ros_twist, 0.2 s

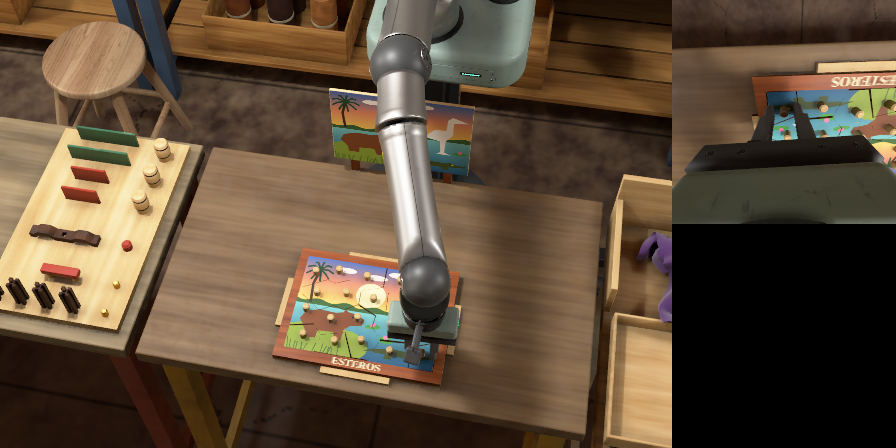R 745 124 30, 0 0 -100, 6 -100 0, 28. Base. Camera 1502 222 1480, -55 -17 -81, -22 97 -5

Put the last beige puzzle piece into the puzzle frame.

twist: {linear: {x: -0.001, y: -0.002, z: 0.033}, angular: {x: 0.00, y: 0.00, z: 0.00}}
gripper: {position: 0.032}
cmd_vel: {linear: {x: 0.000, y: 0.000}, angular: {z: 0.00}}
